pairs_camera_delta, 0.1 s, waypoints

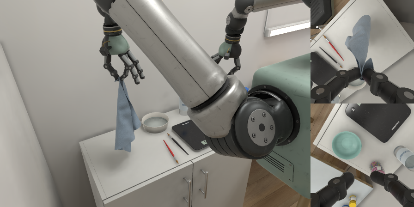R 314 -136 1024, -1 81 59, -94 -21 27, 21, tips 0 -20 145, 23 102 129, 0 19 146, -23 102 129. L -128 -97 810, 5 87 49, -95 -11 30, 0, tips 0 9 145, 23 -77 145, 0 -8 147, -23 -78 145. Camera 1510, -5 -87 -49

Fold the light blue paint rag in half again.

R: position x=+0 y=+0 z=+0 grip=-1 thumb thumb_x=+0 thumb_y=+0 thumb_z=+0 index index_x=+0 index_y=-1 index_z=+1 middle middle_x=+0 middle_y=-1 middle_z=+0 ring ring_x=+0 ring_y=-1 ring_z=+1 | L: position x=+2 y=-3 z=-8 rotation rx=-1.1 ry=-17.2 rz=-9.7 grip=+1 thumb thumb_x=+0 thumb_y=-17 thumb_z=-9 index index_x=+0 index_y=-1 index_z=+0 middle middle_x=+0 middle_y=+27 middle_z=-15 ring ring_x=+0 ring_y=+0 ring_z=+0
